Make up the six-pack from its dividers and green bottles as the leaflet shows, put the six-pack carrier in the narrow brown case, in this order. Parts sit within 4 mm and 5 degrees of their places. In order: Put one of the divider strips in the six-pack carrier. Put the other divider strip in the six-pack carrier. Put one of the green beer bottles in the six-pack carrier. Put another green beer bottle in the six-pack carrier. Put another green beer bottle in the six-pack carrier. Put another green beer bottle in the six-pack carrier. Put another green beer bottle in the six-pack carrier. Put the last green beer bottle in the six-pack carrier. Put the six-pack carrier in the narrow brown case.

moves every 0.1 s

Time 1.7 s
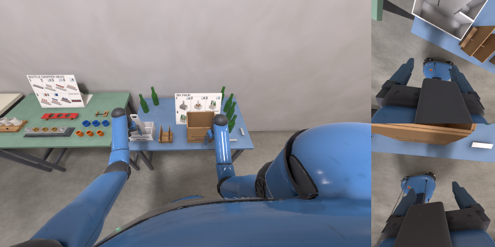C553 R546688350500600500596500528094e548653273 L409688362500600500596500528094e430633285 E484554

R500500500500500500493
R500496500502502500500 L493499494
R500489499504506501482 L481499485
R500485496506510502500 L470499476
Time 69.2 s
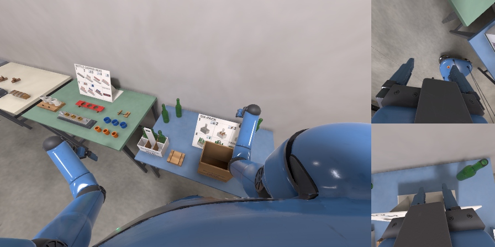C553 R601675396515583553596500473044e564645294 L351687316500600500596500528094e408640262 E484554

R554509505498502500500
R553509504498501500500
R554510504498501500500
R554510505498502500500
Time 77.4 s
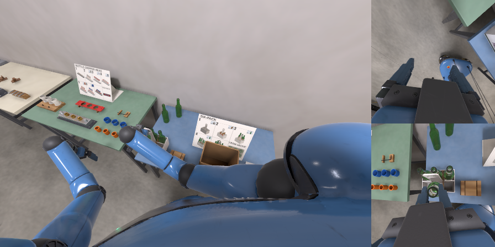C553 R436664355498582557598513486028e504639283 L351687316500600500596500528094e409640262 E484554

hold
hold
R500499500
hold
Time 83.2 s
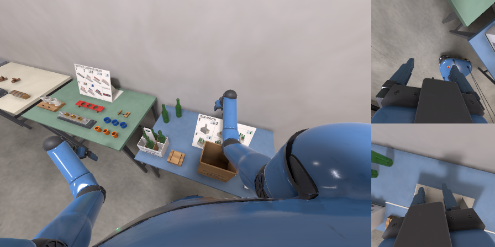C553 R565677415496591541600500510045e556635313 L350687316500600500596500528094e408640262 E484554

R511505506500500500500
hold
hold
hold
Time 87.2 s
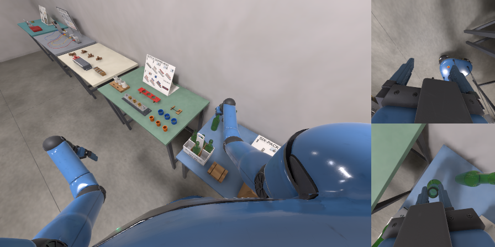C553 R568695418496591540600500510028e557634315 L350687316500600500596500528094e408640263 E484554

hold
hold
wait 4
R499500500
hold
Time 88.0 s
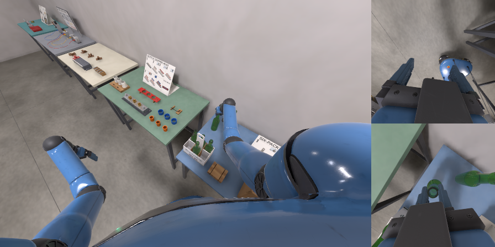C553 R568695417496591540600500510027e558634315 L351687316500600500596500528094e408640263 E484554

R499500500
hold
hold
R499485499
R497470498
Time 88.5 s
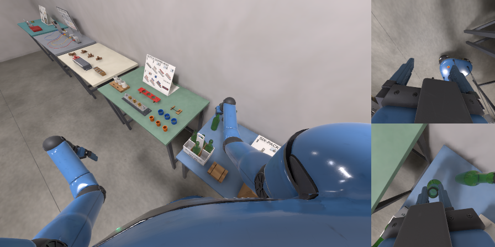C553 R568691417496592540600500510027e557634315 L350687316500600500596500528094e408640262 E484554

R487463494
R474464487
R464469482
R457476479
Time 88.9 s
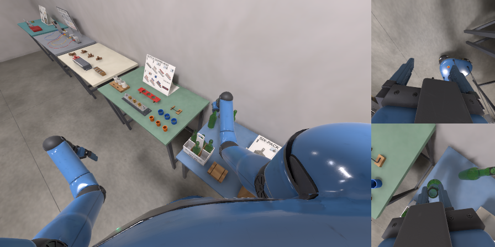C553 R555677411496592540600500510027e553638310 L350687316500600500596500528094e408640262 E484554

R454480478
R454480478
R455480477500499500500
R454480477
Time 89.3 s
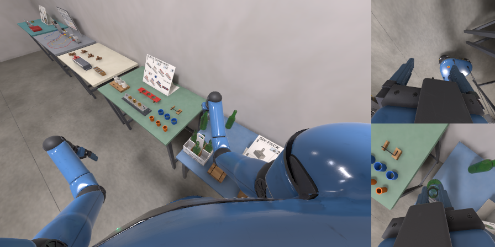C553 R536669401496592540599500510027e545642303 L351687316500600500596500528094e408640262 E484554

R454480478
R454480478
R454480477
R455480477
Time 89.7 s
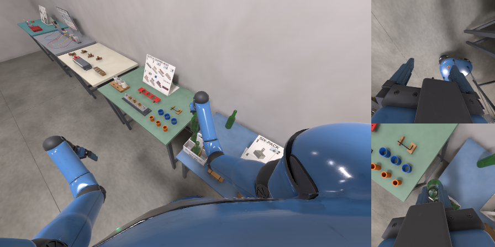C553 R515660392496592540599500510027e538643300 L351687316500600500596500528094e408640262 E484554

R458481472
R465483466
R479489457
R493496451
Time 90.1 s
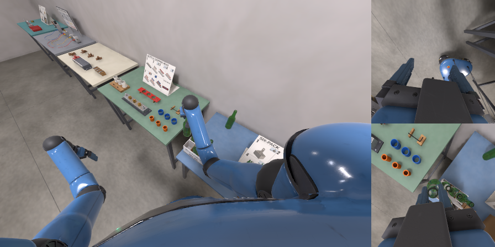C553 R503655378496592540599500510027e533646294 L351687316500600500596500528094e409640262 E484554

R503505450
R508512456
R507520471
R504523487
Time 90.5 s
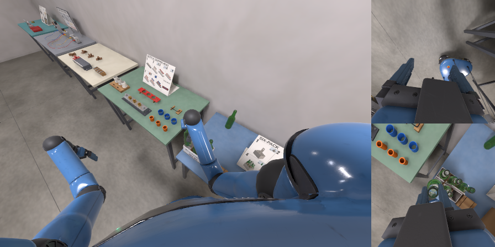C553 R505661360496591540599500510027e538651279 L350686316500600500596500528094e408640263 E484554

R501516496500499500500
hold
hold
hold
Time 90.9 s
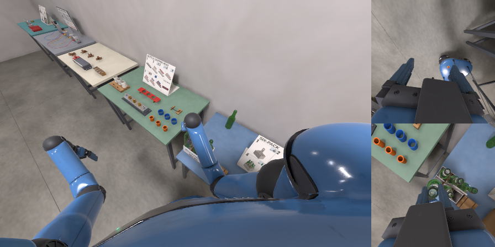C553 R505664359495591540599500511027e539652275 L351687316500600500596500528094e408640262 E484554

hold
hold
hold
R501498500
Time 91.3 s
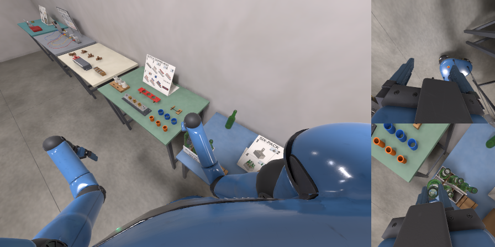C553 R505664359495591540599500511027e539652275 L351687316500600500596500528094e408640262 E484554

hold
hold
R500499499
hold
R501502500
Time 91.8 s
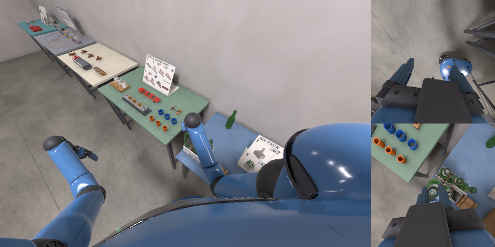C553 R505664359495591540599500511027e539652275 L351687316500600500596500528094e408640262 E484554

R502506501500501500500
R504508501
R505507501
R506505501
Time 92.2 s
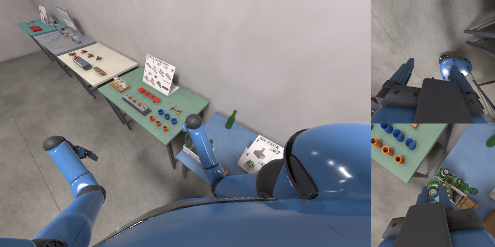C553 R507667360496591540599500510027e540652274 L351687316500600500596500528094e408640262 E484554

R506505500
R504505500
R502506500
R500513500
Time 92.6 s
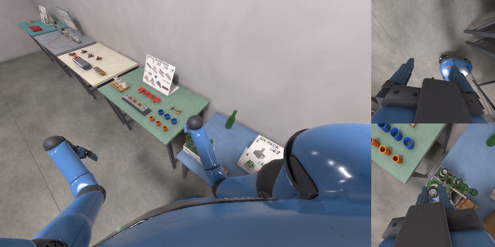C553 R508670360496591540599500510027e541653272 L351687316500600500596500528094e408640262 E484554

R499523499
R499533499
R499540499
R499540499
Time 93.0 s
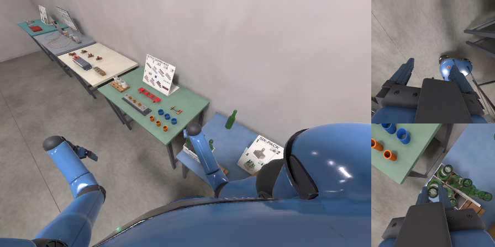C553 R508686360496591540599500510027e544654268 L351687316500600500596500528094e408640262 E484554

R500532499
R500521499500500500517
R500510499
hold
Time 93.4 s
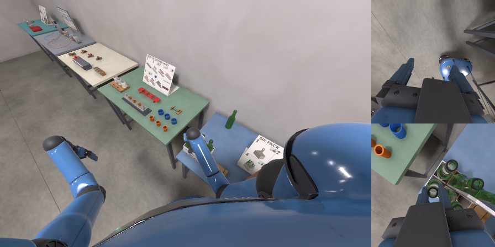C553 R508694360496591541599500510027e545654265 L351687316500600500596500528094e408640262 E484554

R500500499
hold
hold
hold
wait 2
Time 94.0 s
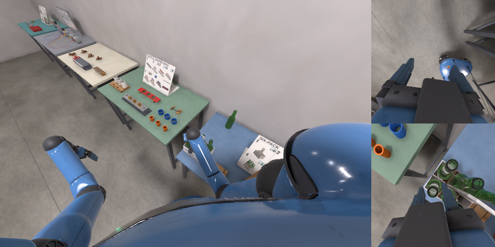C553 R508694360496591540599500510044e545654265 L351687316500600500596500528094e408640262 E484554

R499487505500501500500
R499475511501502500500
R502473522502504500500
R507477531502505500500
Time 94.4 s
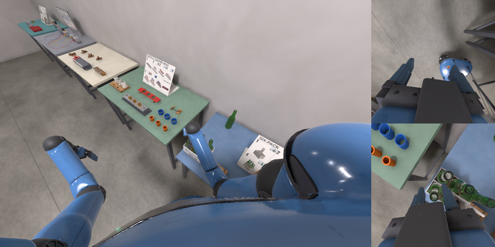C553 R508685367498591542600500506044e543653271 L351687316500600500596500528094e408640263 E484554

R522486531502506500500
R537496528503506500500
R545500526503506500500
R546500525503507500500
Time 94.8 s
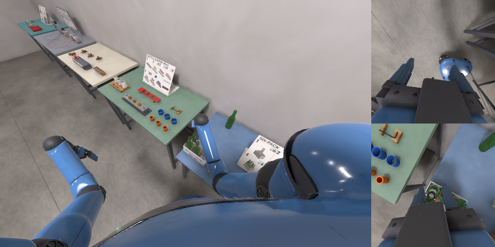C553 R524683379501589546600500497044e543652277 L351687316500600500596500528094e408640262 E484554

R546500525503507500500
R545501524503506500500
R545501525503506499500
R545501526503507499500
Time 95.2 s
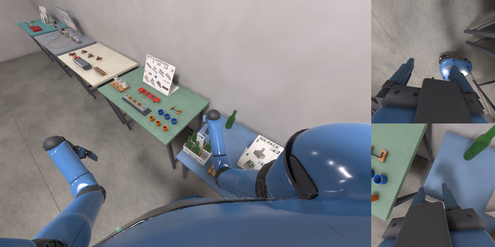C553 R544683390506587549599500487044e546651283 L351687316500600500596500528094e408640262 E484554

R545500525503507499500
R545500525503506499500
R545500525504506499500
R546500525504507499500
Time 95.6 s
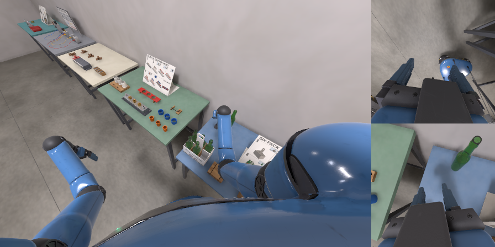C553 R564684402512585552597500477044e550648291 L351687316500600500596500528094e408640262 E484554

R546500525503507499500
R545500525503506499500
R544500525503506499500
R545501525503507499500
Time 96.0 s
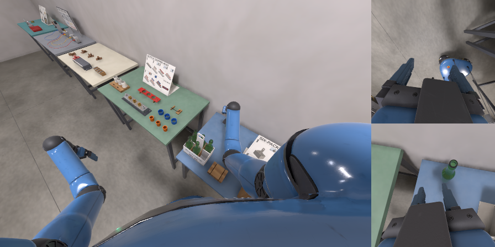C553 R585684413518582554595500468044e557643302 L351687316500600500596500528094e408640262 E484554

R545500524503507499500
R543500523503506499500
R536500519502505499500
R526500514501504499500
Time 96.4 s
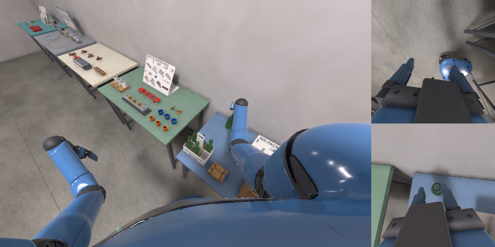C553 R602684422523580555592501460044e564635312 L350687316500600500596500528094e408640262 E484554

R513499508501502499500
hold
hold
hold
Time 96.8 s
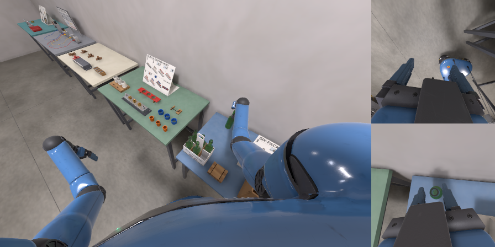C553 R604684423525580555591500459044e566633315 L351687316500600500596500528094e408640262 E484554

hold
hold
R499501501
hold
hold
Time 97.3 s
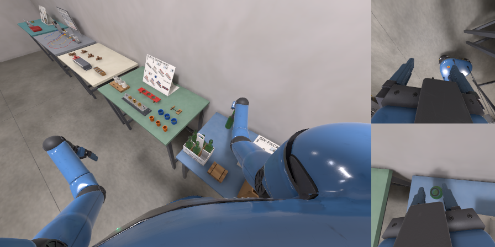C553 R604685423525580555591500459044e565633315 L350687316500600500596500528094e408640262 E484554

hold
R500511499
R500522499
R501523499
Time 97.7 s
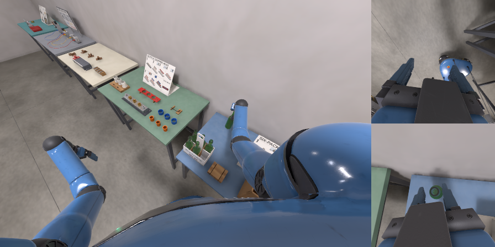C553 R604688423525580555591500459044e566632315 L351687316500600500596500528094e408640263 E484554

R501518500500500500460
R500511500500500500460
R500504500500500500460
hold
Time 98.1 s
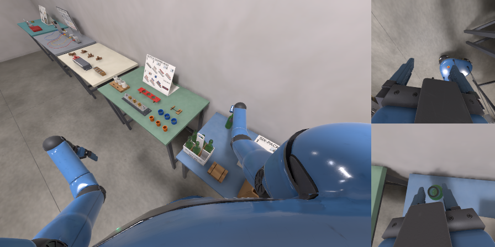C553 R604695423525580555591500459044e566631316 L351687316500600500596500528094e408640262 E484554

hold
R500500499500500500467
hold
hold
R500500500
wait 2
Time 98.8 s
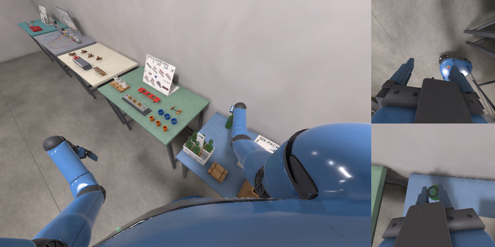C553 R604695423525580555591500459028e566631316 L351687316500600500596500528094e408640262 E484554

hold
R500486499
R499473497
R494466489501501500500
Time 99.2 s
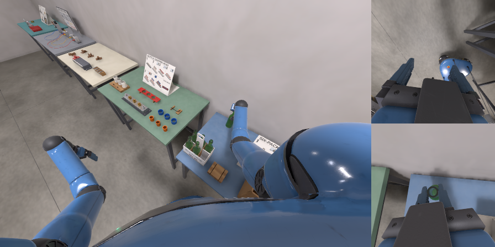C553 R604689422524580554591500459028e565633314 L350687316500600500596500528094e408640262 E484554

R487468476501502500500
R481475465501503500500
R478482458500503500500
R477486456500503499500
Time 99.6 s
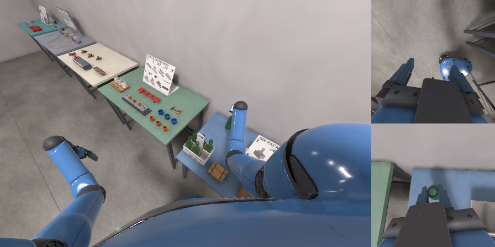C553 R595678406527580553589500455028e560643301 L351687316500600500596500528094e408640263 E484554

R477487456500503499500
R477487456500504500500
R478487456501504500500
R477487456501503500500
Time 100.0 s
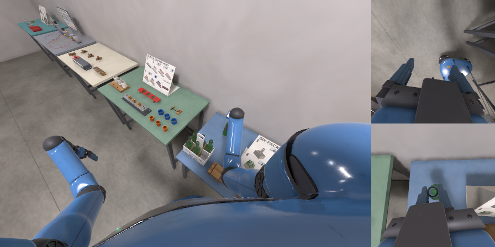C553 R585673387530580552587500451028e553650283 L351687316500600500596500528094e408640262 E484554

R477487455500503500500
R477486455500503500500
R477486456500503500500
R477487456500504500500
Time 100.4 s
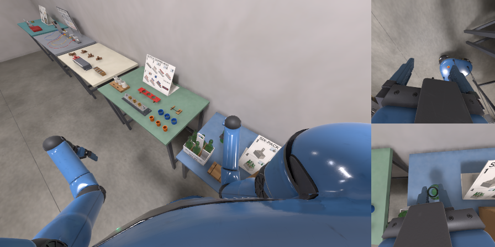C553 R575667367532580551585500447028e549654267 L351687316500600500596500528094e408640262 E484554

R477487456500504500500
R476487456500503500500
R475487456501503500500
R473489458501503500500
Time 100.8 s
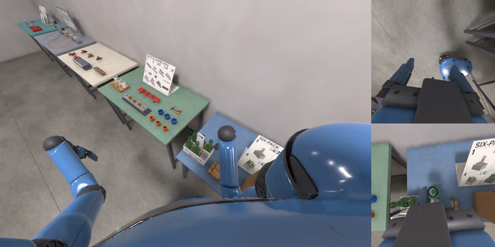C553 R564661348535580549582500442028e548654251 L351687316500600500596500528094e408640262 E484554

R469491461500503500500
R464494465500503500500
R460496471500503500500
R456501486
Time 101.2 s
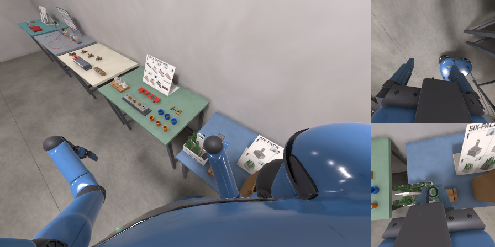C553 R547659334537580548579500439028e555653243 L351687316500600500596500528094e408640263 E484554

R455506500500502501500
R463510506500502501500
R475511507500501500500
R488506504
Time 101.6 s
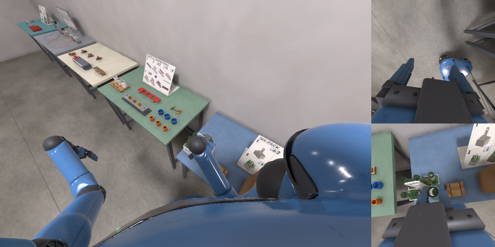C553 R534663336538580547578500437028e554654251 L351687316500600500596500528094e409640262 E484554

R496501501
hold
hold
hold
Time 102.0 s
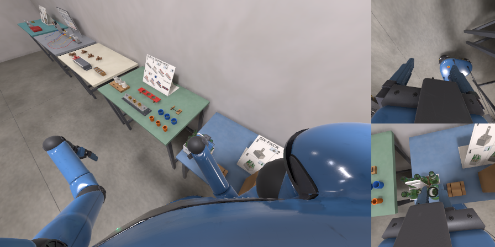C553 R533664336538580547578500437028e553654252 L350687316500600500596500528094e408640263 E484554

hold
R500504502
R501508503
R501507504
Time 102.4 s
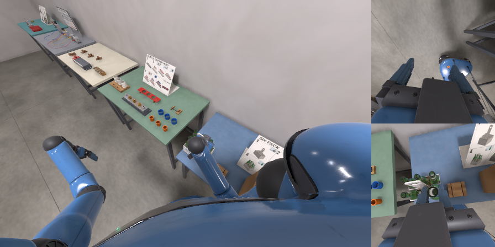C553 R534666337538580547578500437028e554654251 L351687316500600500596500528094e408640262 E484554

R500505505
R499504506
R499505506
R500507503
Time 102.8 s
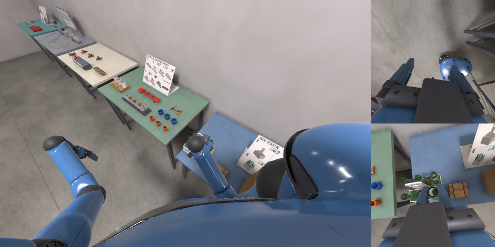C553 R533669340538580547578500437028e553654252 L351687316500600500596500528094e408640262 E484554

R500509501
R500517499
R500527497
R500537497
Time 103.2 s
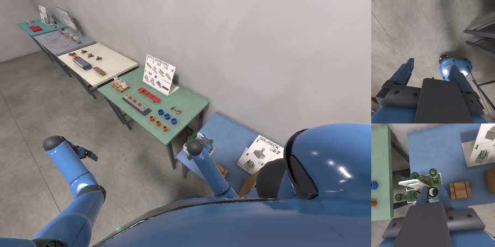C553 R533678340538580547578500437028e555653249 L351687316500600500596500528094e408640262 E484554

R500542498
R500537499
R500528499500500500517
R500515499
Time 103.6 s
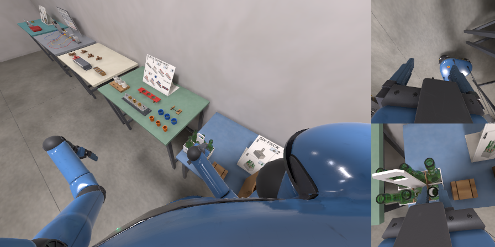C553 R534693339538579547578500437028e557653246 L351687316500600500596500528094e408640262 E484554

R500505499
hold
hold
R500500500
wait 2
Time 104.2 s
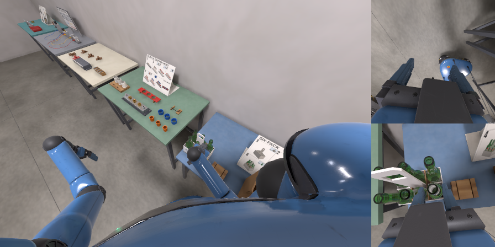C553 R533694339538580547578500437045e557653246 L351687316500600500596500528094e408640262 E484554

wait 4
R501499500
hold
hold
hold
R501485499500505500500
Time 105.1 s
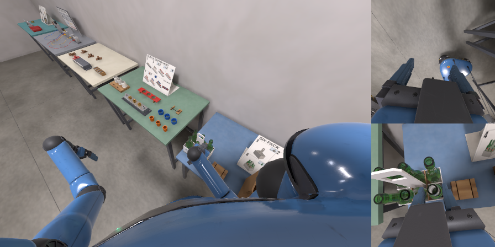C553 R534693339539580547577500436045e557653246 L351687316500600500596500528094e408640262 E484554

R502470499501510499496
R505460499503513497500
R512457499503516496493
R521462498503518496500
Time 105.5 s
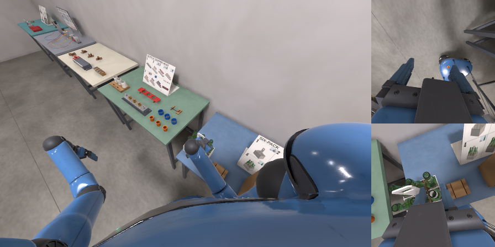C553 R538676339551576540562500422038e553654252 L351687316500600500596500528094e408640262 E484554

R529471498503518496500
R539483497502518496500
R547491496502518495495
R552497495502518495500
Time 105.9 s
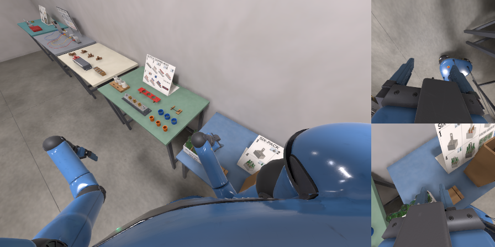C553 R555669337564572527539500408033e551654254 L351687316500600500596500528094e408640262 E484554

R554500494502518495500
R554500491502518495500
R553498488501518494496
R552496486501518494500
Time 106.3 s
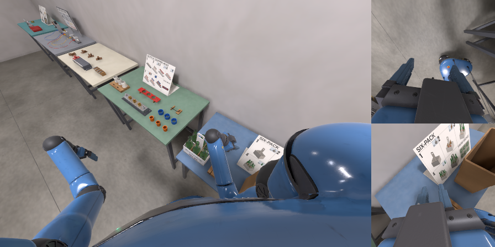C553 R579669333574566509512500401029e550654252 L351687316500600500596500528094e408640262 E484554

R552494484501518495497
R551494482500518495500
R548494481499517494500
R536499485499514495500
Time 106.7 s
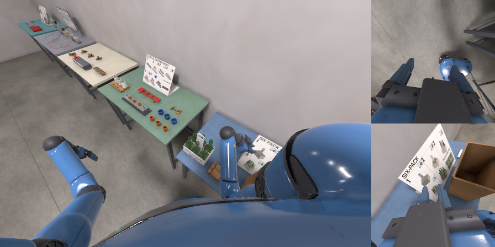C553 R600667325579561489486500401026e548654255 L351687316500600500596500528094e408640262 E484554

R523503491500510497500
R511503496500506498500
hold
hold
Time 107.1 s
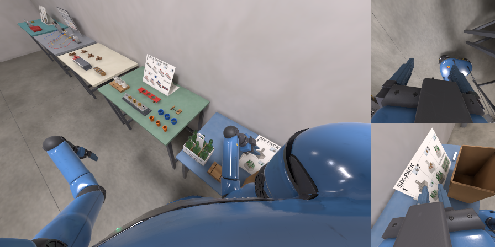C553 R604668323579559483478500402026e548654257 L351687316500600500596500528094e408640262 E484554

hold
hold
B501501500
B503504498
B507508495
